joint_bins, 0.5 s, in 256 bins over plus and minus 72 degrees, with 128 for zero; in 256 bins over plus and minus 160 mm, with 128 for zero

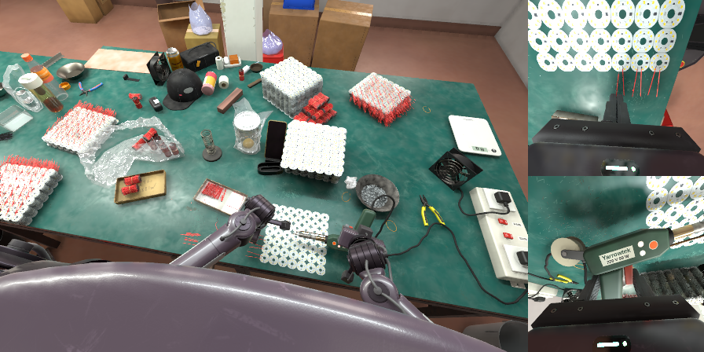R joints -11 38 -44 106 31 -51 41, 419 -219 846, 61 -15 -78, 21 98 -2, 54. L joints -2 11 -36 87 7 -83 115, 374 111 779, 2 16 -99, -100 9 -1, 0. Torso joints 870. Base. Head 12 58. Camera 121 13 1567, 52 11 -85, 21 -98 0

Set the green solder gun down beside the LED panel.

116 108 176 122 64 111 156 103 128 128 128 128 128 128 128 0 128 128 128 128 128 128
